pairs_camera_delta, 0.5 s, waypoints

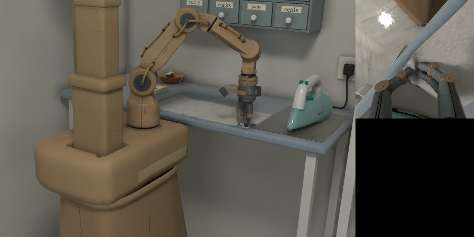R 215 12 1525, -2 96 29, -22 -29 93, 7, tips 0 -10 120, 10 12 122, -10 12 122. Camera 472, 3 -95 -30

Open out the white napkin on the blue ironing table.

position x=+0 y=+2 z=-1 rotation rx=-0.1 ry=+0.0 rz=+0.0 grip=-7 thumb thumb_x=+0 thumb_y=+6 thumb_z=-1 index index_x=+0 index_y=-7 index_z=-1 middle middle_x=+0 middle_y=-6 middle_z=-1
